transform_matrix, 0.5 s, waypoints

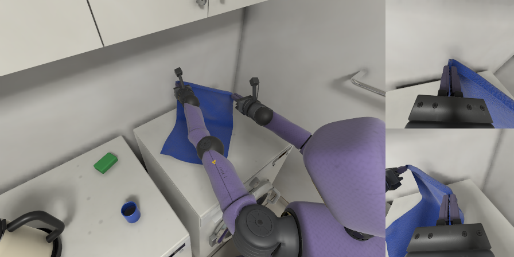R 576 195 218, 84 52 -18, 53 -85 0, 2. L 628 443 221, 88 44 -17, 45 -90 1, 3. Camera -95 271 707, 69 11 -72, 13 -99 -3
right matrix: 0.150 0.526 0.837 0.576 0.092 -0.851 0.518 0.195 0.984 0.000 -0.176 0.218; gripper: 0.002
left matrix: 0.154 0.445 0.882 0.628 0.082 -0.895 0.438 0.443 0.985 0.005 -0.174 0.221; gripper: 0.003

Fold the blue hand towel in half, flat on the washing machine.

right matrix: 0.150 0.521 0.840 0.574 0.091 -0.854 0.513 0.194 0.984 0.000 -0.176 0.197; gripper: 0.000
left matrix: 0.157 0.456 0.876 0.625 0.083 -0.890 0.449 0.447 0.984 0.003 -0.178 0.195; gripper: 0.000
